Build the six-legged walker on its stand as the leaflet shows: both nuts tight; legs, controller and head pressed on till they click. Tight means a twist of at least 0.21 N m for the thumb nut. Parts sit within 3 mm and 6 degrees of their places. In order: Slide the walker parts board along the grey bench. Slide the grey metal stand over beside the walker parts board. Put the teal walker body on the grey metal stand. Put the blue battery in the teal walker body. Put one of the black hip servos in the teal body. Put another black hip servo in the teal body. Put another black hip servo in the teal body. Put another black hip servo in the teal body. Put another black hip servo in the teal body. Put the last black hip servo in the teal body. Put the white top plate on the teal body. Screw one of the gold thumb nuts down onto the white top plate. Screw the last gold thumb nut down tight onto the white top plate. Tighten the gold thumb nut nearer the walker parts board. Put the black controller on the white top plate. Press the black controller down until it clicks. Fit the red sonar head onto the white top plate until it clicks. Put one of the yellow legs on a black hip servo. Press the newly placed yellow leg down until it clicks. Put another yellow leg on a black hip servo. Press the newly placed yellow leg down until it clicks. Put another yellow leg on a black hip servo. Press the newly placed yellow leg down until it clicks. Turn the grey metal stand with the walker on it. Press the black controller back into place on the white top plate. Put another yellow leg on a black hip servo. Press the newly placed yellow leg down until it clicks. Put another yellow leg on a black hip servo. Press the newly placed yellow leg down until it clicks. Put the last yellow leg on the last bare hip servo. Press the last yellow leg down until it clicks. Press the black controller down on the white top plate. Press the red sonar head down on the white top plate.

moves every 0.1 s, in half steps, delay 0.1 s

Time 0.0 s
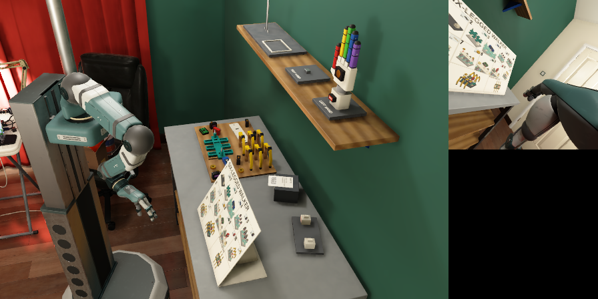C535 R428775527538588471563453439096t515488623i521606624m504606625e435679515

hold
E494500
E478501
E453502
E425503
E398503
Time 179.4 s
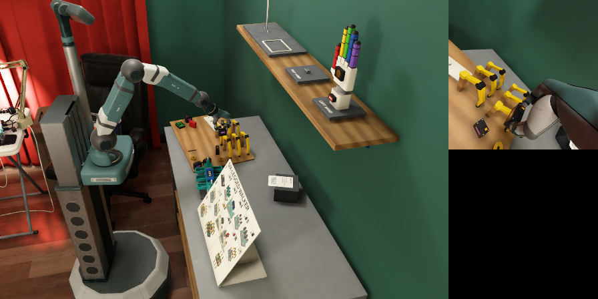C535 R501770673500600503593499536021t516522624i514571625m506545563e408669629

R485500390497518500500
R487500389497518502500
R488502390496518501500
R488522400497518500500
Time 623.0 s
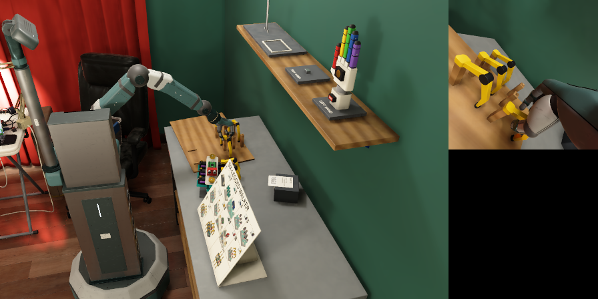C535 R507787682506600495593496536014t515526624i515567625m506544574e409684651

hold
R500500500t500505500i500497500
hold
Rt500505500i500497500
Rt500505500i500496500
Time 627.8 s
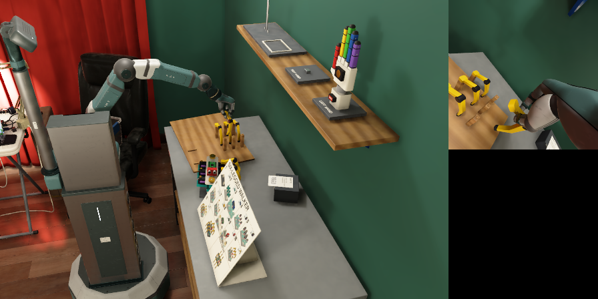C535 R508750675506600494593496537000t515539623i516559625m507545563e398673640

B459500503
B453500504
Rt506527487 B449500505
B444500505
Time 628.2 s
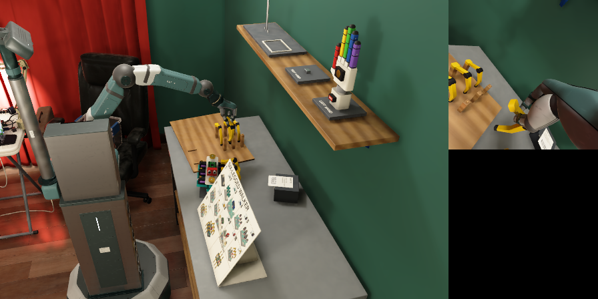C535 R511750660506600494593496538000t515539623i516559625m507545563e401673623

B440500505
B436500505
B434500505
B431499506
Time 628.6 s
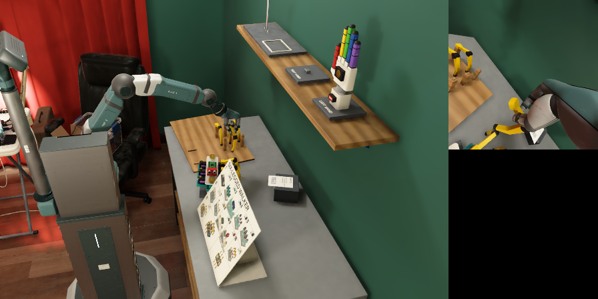C535 R515750636506600495592496539000t518538624i516559625m507545563e406673599

B429499506
B427500505
B426500504
Rt502527487 B425499506
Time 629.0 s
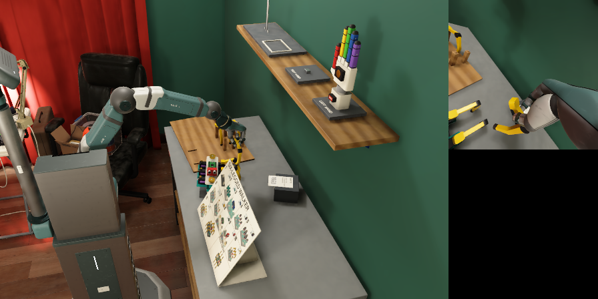C535 R520750609506600495591496540000t518538624i516559625m507545563e412673570

B426499506
B426500505
B427500504
B428499506
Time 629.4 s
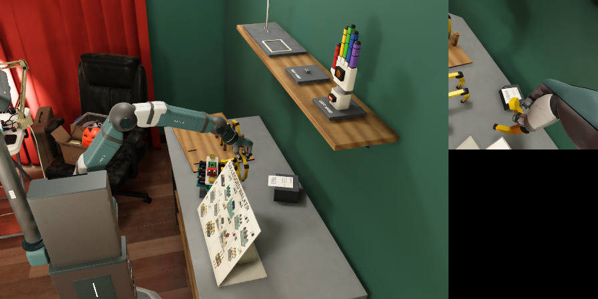C535 R526750581506600495591496542000t518538624i516559625m507545563e418673540

B431499506
B434500504
B437500503
B440500505
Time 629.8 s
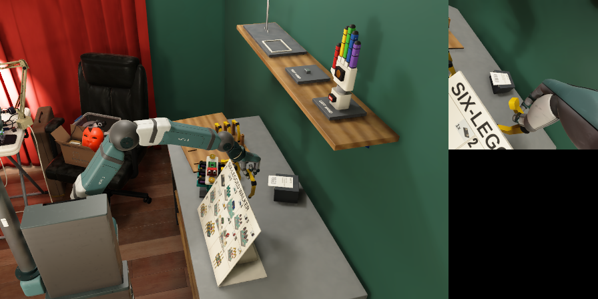C535 R532750554506600495590496543000t518538624i516559625m507545563e425673511

Rt501527488i505472486 B443500505
B448500504
B453500504
B459500504
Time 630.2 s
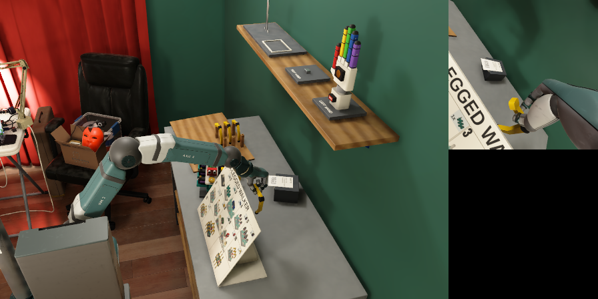C535 R537750532506600495589496544000t517538624i516559625m507545563e431673488

B464500504
B470500503
B476500502
B482500501
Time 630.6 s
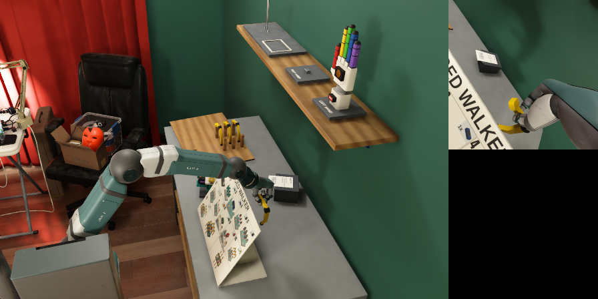C535 R541750518507600495589496545000t517538624i516559625m507545563e434673473

B488500501
B494500500
hold
hold
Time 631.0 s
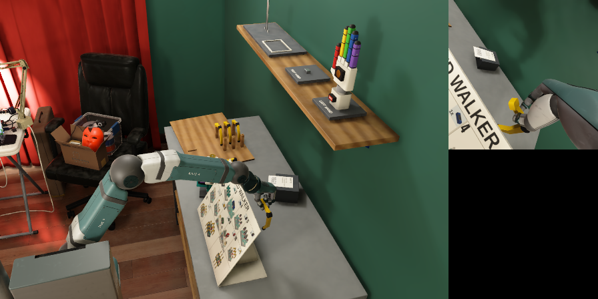C535 R542750513507600495589496546000t517538624i516559625m507545563e436673468

hold
hold
R500480500
R498460503
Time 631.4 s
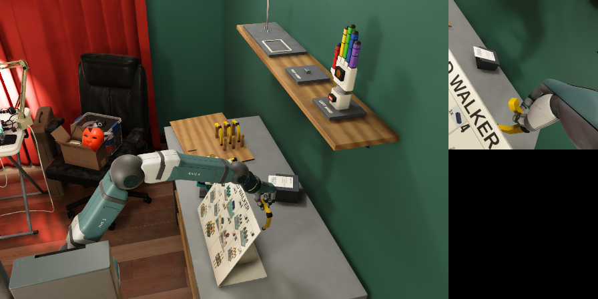C535 R542750513507600495589496546000t517538624i516559625m507545563e436673468

R493444512498496499500
R488442528498490496500
R477460559495480492500
R466484585493470489500
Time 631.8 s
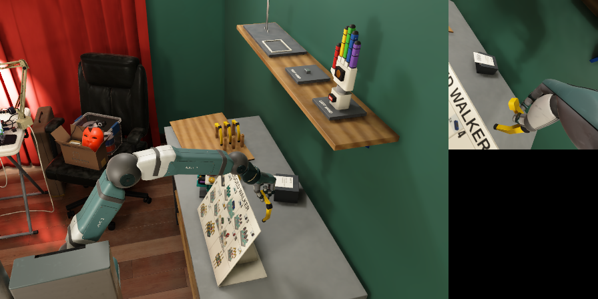C535 R541740516508600495587496549000t517538624i516559625m507545563e433672468

R461498598491466488500t500527487
R459502601493468489500
R459500601494468487500
R456500602495466485500
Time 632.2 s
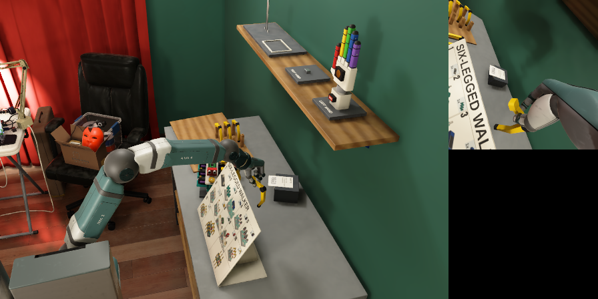C535 R534738535518598492573492568000t516538624i516559625m507545563e431672473

R455500604495466485500
R455502604495468485500t505526488i505471485
R456502602495468485500
R456500602495468485500
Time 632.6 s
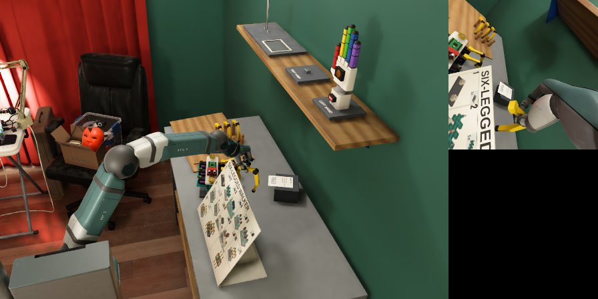C535 R525738556531595493553489584000t513539623i517559625m507545563e429673480

R455502604496468484500
R456502602496470484500
R456502599496470484500
R456502599497472482500
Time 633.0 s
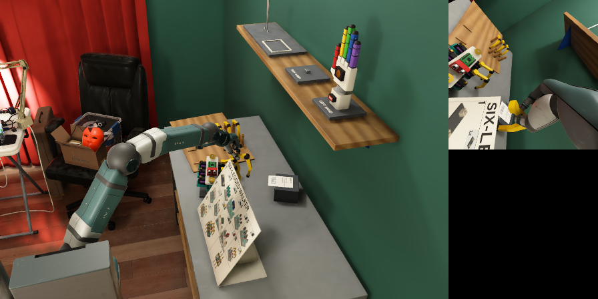C535 R517738578543590497531488594000t513539624i516559625m507545563e428677488

R458512598498474483500
R462530589497476485500t506526488
R473558561499484490500
R483582532501492494500
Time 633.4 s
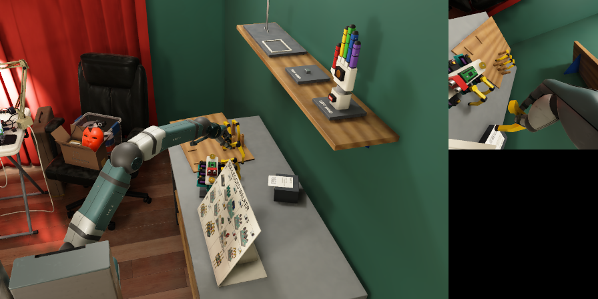C535 R509741598553585504510489599000t514538624i516559625m507545563e428684498

R493592512
R496590502
R497588501500500500500t506527488i505472486
R498590499
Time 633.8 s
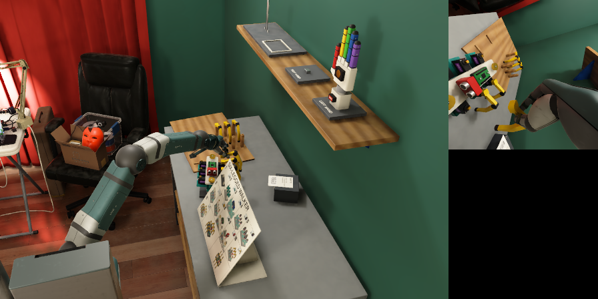C535 R508759602555583506507488599000t514538624i516559625m507545563e430689503

R500584500
R500574500
R498558499
R498542499
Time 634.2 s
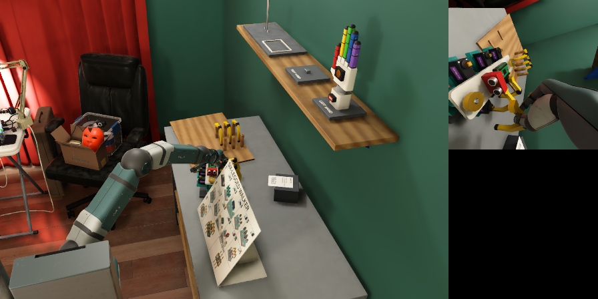C535 R508777602555583506507488599000t515538624i516558625m507545563e433696506

R500520500t506527487
R500506500
hold
hold
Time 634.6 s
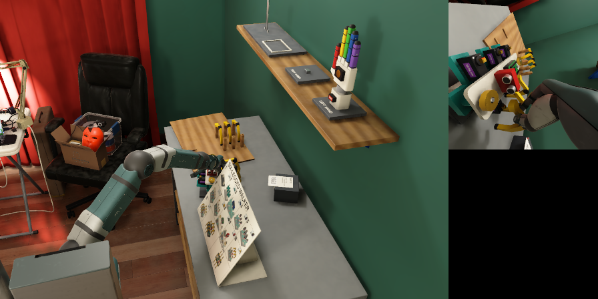C535 R507783602555583506507488599000t516538624i516558625m507545563e434698508

hold
R502506501499500502500
R503514502496500502500
R505518503496500502500
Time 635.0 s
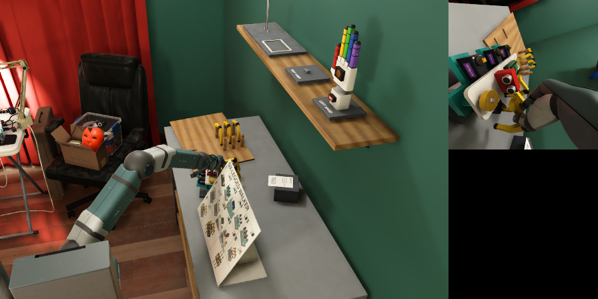C535 R507783602555583506507488599000t517538624i516559625m507545563e434699508

R503514502
R503508499
R503504499
hold
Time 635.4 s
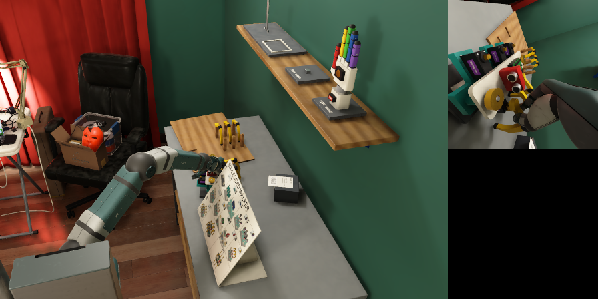C535 R508786603554584505507490599000t517538624i516559625m507545563e435701509

R499502502
R496502502
hold
R498502499
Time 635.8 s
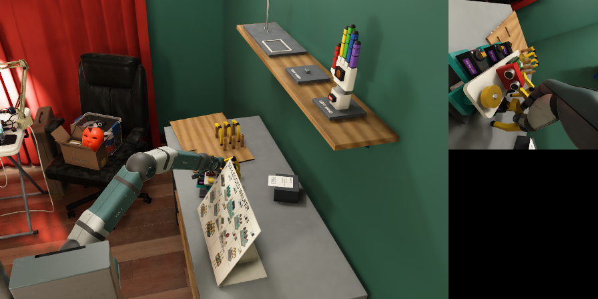C535 R508786603554584505507490599000t517538624i516559625m507545563e435701509

R500502496
hold
hold
R503502499
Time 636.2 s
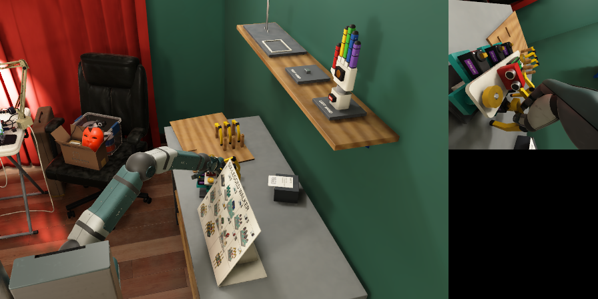C535 R508786603554584505507490599000t517538624i516559625m507545563e435701509

hold
R502502501
R501504503
R500508500
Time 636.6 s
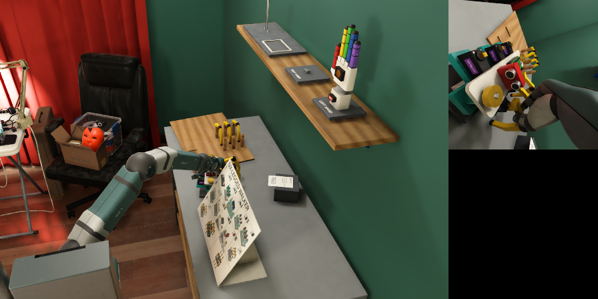C535 R508787603554584505507490599000t517538624i516559625m507545563e435701509

R500512500
R501512498
Rt504526488i506471485
hold
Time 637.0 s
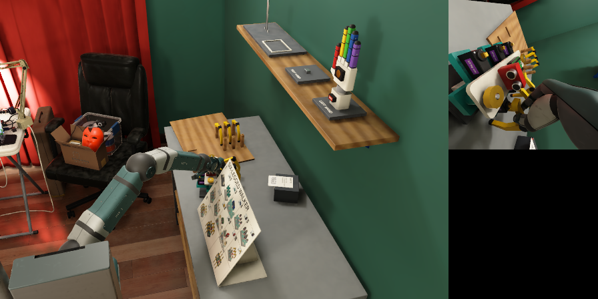C535 R508787603554584505507490599000t516539624i516559625m507545563e435702509

hold
R500502500
R500494500
R500486500
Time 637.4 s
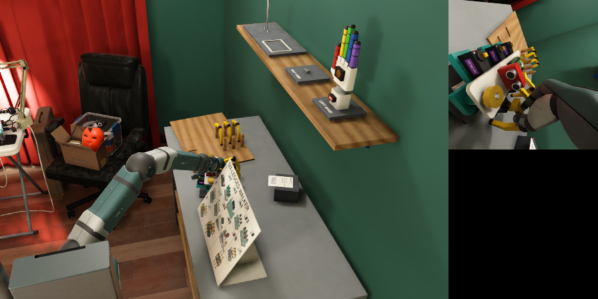C535 R508787603554584505507490599000t517538624i516559625m507545563e435702509

R501482498
R503486499500500500500
hold
hold
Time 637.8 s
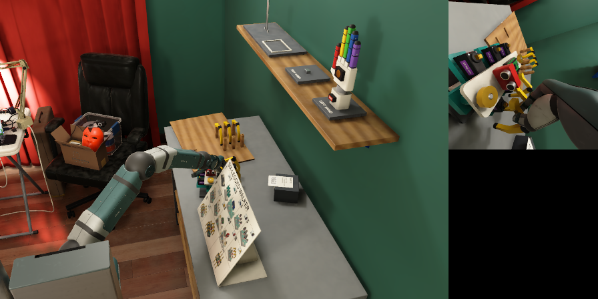C535 R508784603554584504507490599000t518538624i516558625m507545563e434700508

hold
Rt502526488
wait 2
R497500501497498498500
R497500501495494497500
R497500501494494494500
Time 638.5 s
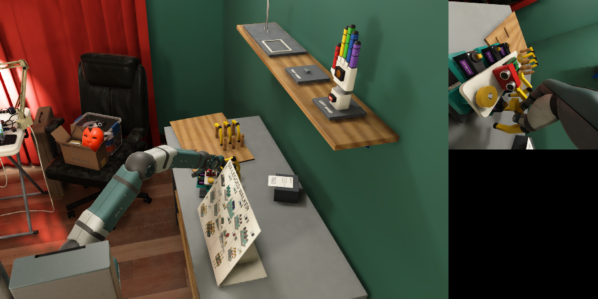C535 R508784603554584504506491599000t518538624i516558625m507545563e434700508

R497500501494494494500
R497500501494492494500
R498500499494494494500t501526488
R498500499494494494500
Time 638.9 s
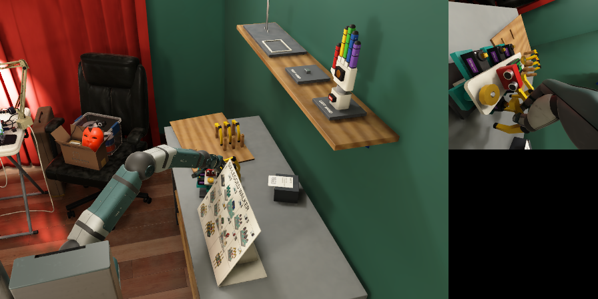C535 R508784603557582503501495600000t518538624i516558625m507545563e434700509

R497500501494494494500
R497500501494494494500
R498502499494494494500
R498504499495494497500
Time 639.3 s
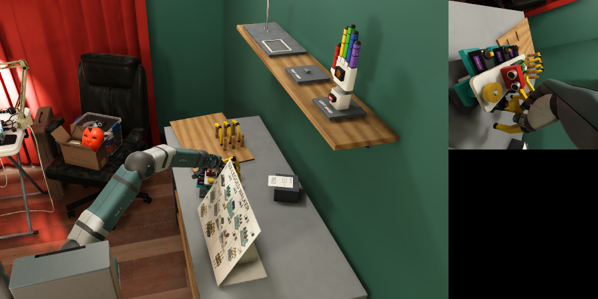C535 R507784603560580503496500600000t517538624i516558625m507545563e434700509

R497508501495496497500
R502506501
hold
R502500497
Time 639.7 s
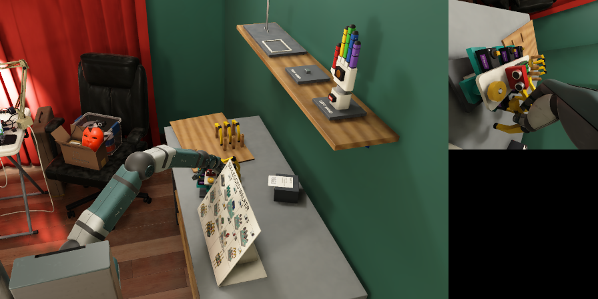C535 R507785603562578502492503600000t517538624i516558625m507545563e434701509

R498500496
R497500498
R496500500
R497500501
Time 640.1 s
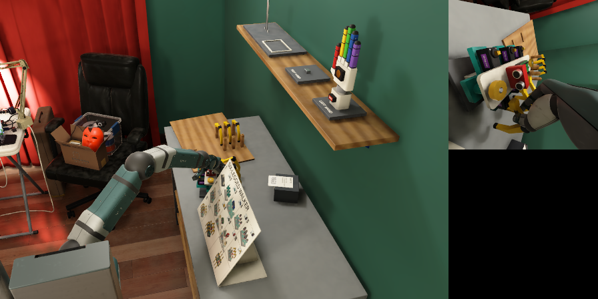C535 R507785602562578502492503600000t517538624i516558625m507545563e434701509

R498500503t500526488
R500502504
hold
R502500501
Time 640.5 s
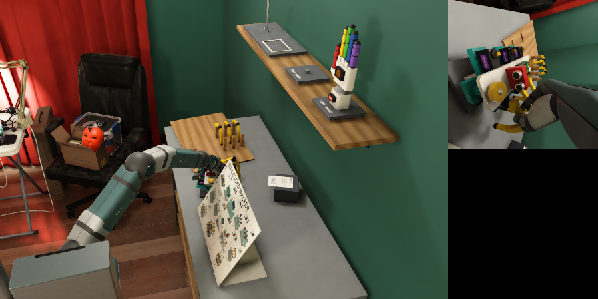C535 R507786603562579503492503600000t516538624i516558625m507545563e434701509

R503500502
R503500499
R502500497
R500500496
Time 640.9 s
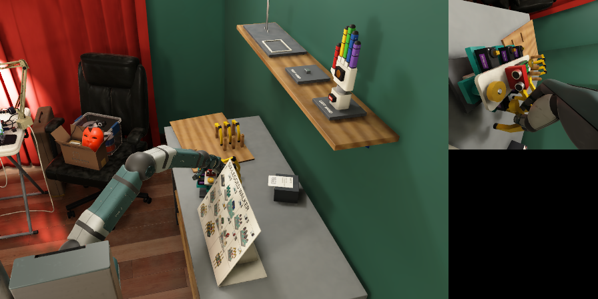C535 R507786603562579502492503600000t515538624i516558625m507545563e434701510

hold
R499500497
R497500498
hold
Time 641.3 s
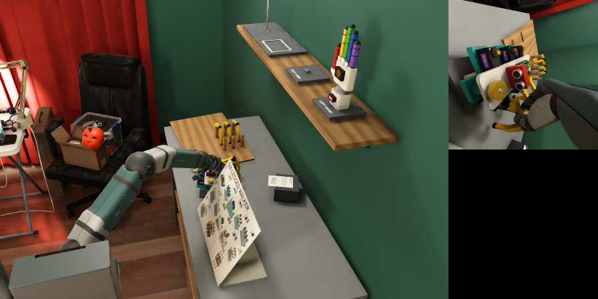C535 R507786603562579502493503600000t515538624i516559625m507545563e434701509

R497500501
R498502503
Rt503526489
R501500503
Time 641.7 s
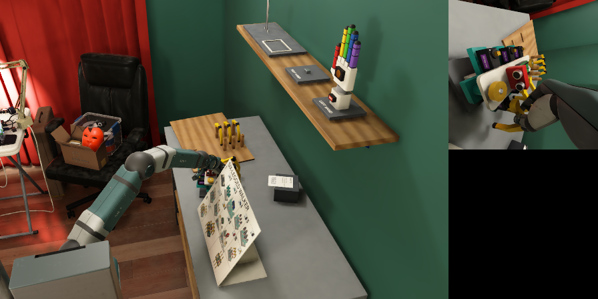C535 R507786603562579503492503600000t515538624i516558625m507545563e434701509

R502500501
R503500499
R502500497
hold
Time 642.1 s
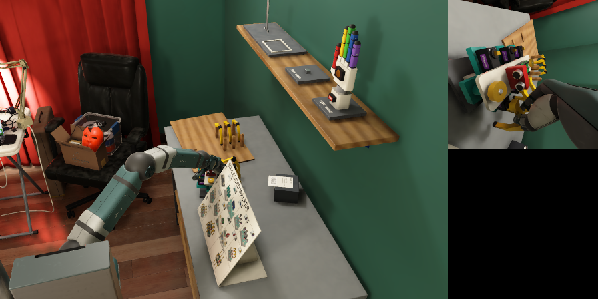C535 R507786603562579502492503600000t515538624i516558625m507545563e434701510

R499502497
R498506499
R498510499
R500508500
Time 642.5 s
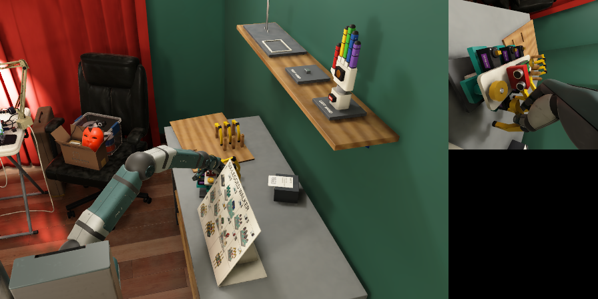C535 R507786603562579502493503600000t516538624i516558625m507545563e434701510

R500504500
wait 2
Rt501514495i503485494
Rt501500500i500499500
Rt500498500i500502500
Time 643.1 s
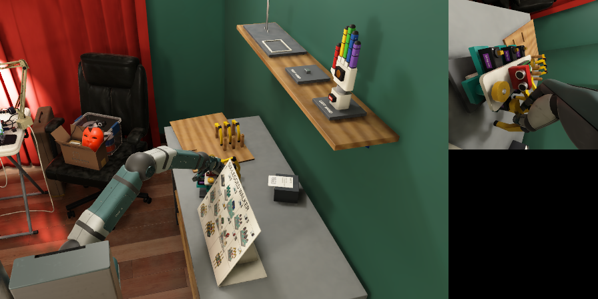C535 R507787603562578503493503600000t516537624i516559625m507545563e434702510

Rt500496500i500504500
Rt500492500i500505500m500500502
Rt499493500i499506500m500500504
Rt499496500i499503500m500499504
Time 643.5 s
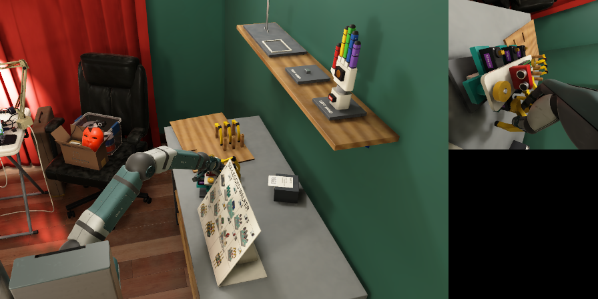C535 R507788603562579502492503600008t516531625i516564625m507545564e434702510

Ri499500500m500499507
R500488500i500498500m500500504
R500470500m499501504
R499464502502504504500t500506500i501496500m499500504
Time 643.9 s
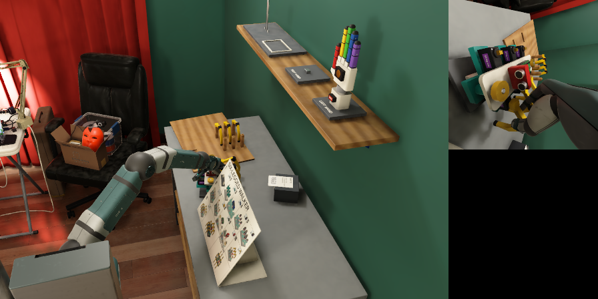C535 R507786603562579502492503600011t515529624i515565625m507544570e434701510

R497472501505510512500t500505500i500496500
R497486501506516517500t500505500i500496500
R497492501507520520500t500505500i500496500m500500501
R496496500507520523500i501496500
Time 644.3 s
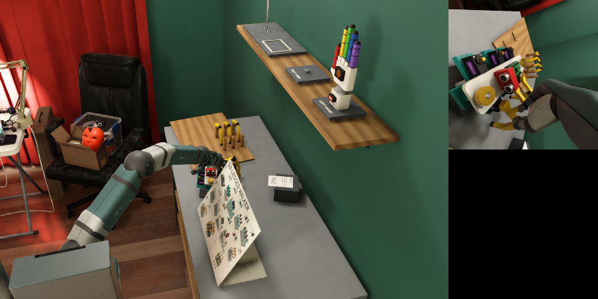C535 R506781603554584500501499600003t515534625i516561625m506544574e433699509

R496498500507522523500t500505500i501496500
R497500501506522522500t500505500i500496500
R497498501506522522500t500505500i500496500
R496498500507522520500t500504500i500495500
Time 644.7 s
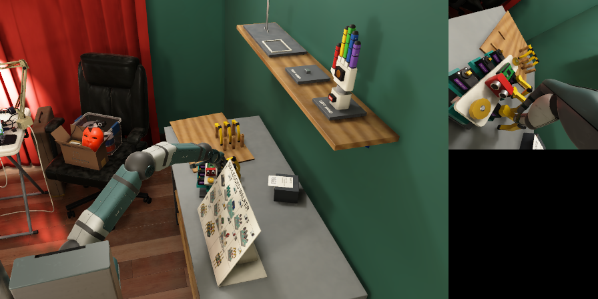C535 R505781603539592497517496598000t515540625i516556625m506544574e434700509

R496498500507522520500i501495500
R496500500507522520500t500504499i501497499
R497498501507522520500t500510497i501492497m500500498
R497498498507524520500t500505498i500496498m500500497
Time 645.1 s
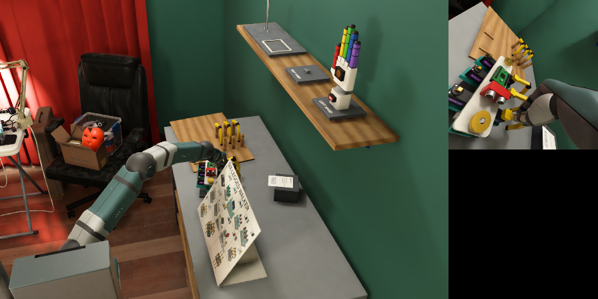C535 R504781603524597497534495594000t515541625i517553626m506544574e435701509

R497500498507524520500t500504499i500498500
R497500501505524519500t500502499i500499500m500500499
R497500501505524519500t501505498i501498499m500500501
R497504498504522516500t501505498i501495498m500500501
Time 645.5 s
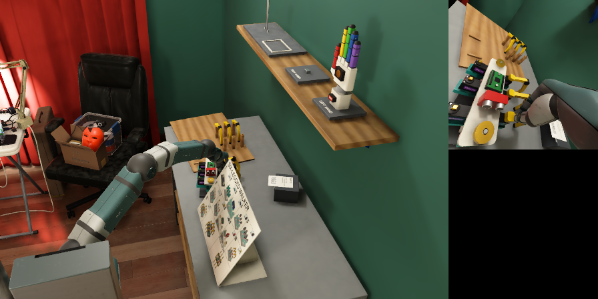C535 R502781603509600498551497586000t515541625i516553626m506544572e435703509

R497510498504516514500t501506498m500500499
R498516499502510508500m500500497
R500522500
R503522499500502500500m500500498
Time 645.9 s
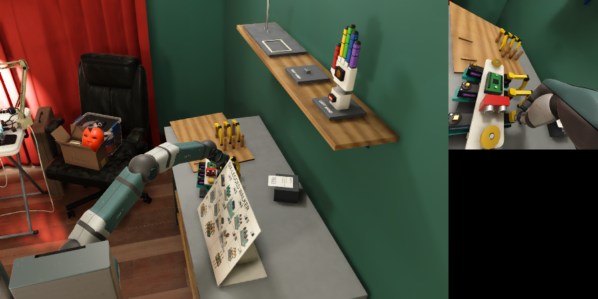C535 R502783603500600500560500580000t515541624i517552626m506544570e436704510

R507518500
R506524501t501509497i502490497
R504528500t502513495i503485495m500500497
R503536499499500502500t502514495
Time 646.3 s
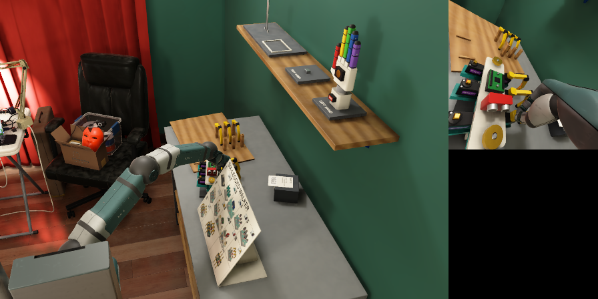C535 R503785603501600501561499580000t514543624i517552626m506544569e437706510

R502542501i501485494m500500497
R502544501t501511497i499489496m500500497
Rm500501498
R503546499t503512496i502488495
